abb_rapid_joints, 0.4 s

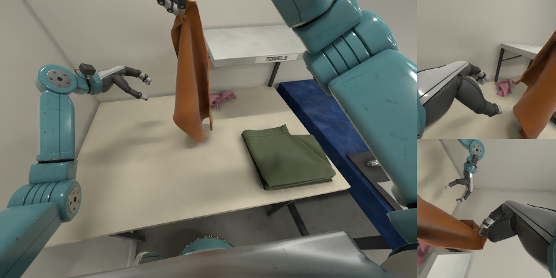R joints 101 9 -51 89 50 -91 -18, 573 -5 481, 66 -26 -71, 36 93 0, 0, tips 16 42 124, 21 55 126, 2 51 124. L joints 49 17 -6 86 58 -73 25, 627 144 258, 3 -77 -64, -99 6 -12, 69, tips 15 -5 124, 22 -89 126, 4 -89 125. Torso joints 311. Base. Head -8 52. Camera 141 -10 559, 61 -8 -79, -14 -99 0
T_ROB_R: MoveAbsJ [101.1,8.6,-50.7,89.0,50.0,-91.4,-18.4], vmax, fine, tool0;
T_ROB_R: g_MoveTo 0.0;
T_ROB_R: Set_thumb [16.1,41.6,123.6];
T_ROB_R: Set_index [20.9,54.8,126.0];
T_ROB_R: Set_middle [1.5,50.5,124.1];
T_ROB_L: MoveAbsJ [49.1,16.7,-6.2,86.5,57.9,-73.2,25.2], vmax, fine, tool0;
T_ROB_L: g_MoveTo 69.4;
T_ROB_L: Set_thumb [15.0,-4.6,124.4];
T_ROB_L: Set_index [21.5,-88.8,125.8];
T_ROB_L: Set_middle [4.1,-89.2,125.2];
Set_torso [311.1];
Set_base [0.0,0.0,0.0];
Set_head [-7.9,52.1];

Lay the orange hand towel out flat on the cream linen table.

T_ROB_R: Set_thumb [20.6,76.5,104.0];
T_ROB_R: Set_index [19.0,26.9,111.0];
T_ROB_R: Set_middle [4.8,40.2,117.7];
T_ROB_L: MoveAbsJ [48.9,11.6,-3.2,79.2,58.1,-66.8,30.2], vmax, fine, tool0;
T_ROB_L: g_MoveTo 69.2;
T_ROB_L: Set_thumb [15.1,-4.5,124.4];
T_ROB_L: Set_index [21.5,-89.0,125.8];
T_ROB_L: Set_middle [4.1,-89.2,125.1];
